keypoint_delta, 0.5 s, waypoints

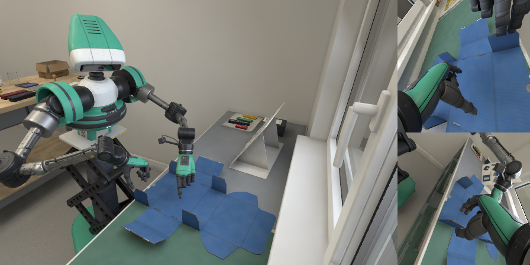R -214 603 784, 14 99 -7, 58 -3 82, 44, tips 15 17 124, 24 76 125, 6 76 125, -10 40 66, -21 39 59. L -50 659 837, 0 100 4, -1 -4 100, 72, tips 15 12 123, 15 -106 124, 6 -44 74, -10 -41 66, -21 -39 59. Base. Camera 710, 2 44 90, 100 -3 0

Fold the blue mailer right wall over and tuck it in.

R497549503517498508490501486t500509500i499490500m500490500r500500500l499500500 L501549499501499496501499505t500500500i500500501m500501500r500501500l500500500 B500500500
